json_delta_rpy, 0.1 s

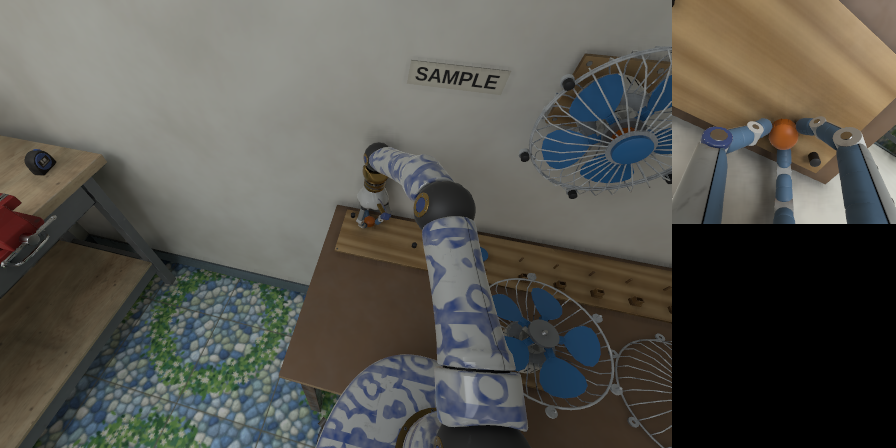R 650 204 785, 0 0 -100, -1 100 0, 33, tips 0 -24 147, 21 12 147, -21 12 147. Base. Camera 14 168 1547, 61 14 -78, 23 -97 0

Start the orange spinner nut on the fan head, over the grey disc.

{"arm": {"grip": 0.11, "thumb": {"thumb_x": 0.0, "thumb_y": 1.2, "thumb_z": 0.0}, "index": {"index_x": -1.2, "index_y": -0.7, "index_z": 0.0}, "middle": {"middle_x": 1.0, "middle_y": -0.6, "middle_z": 0.1}}}
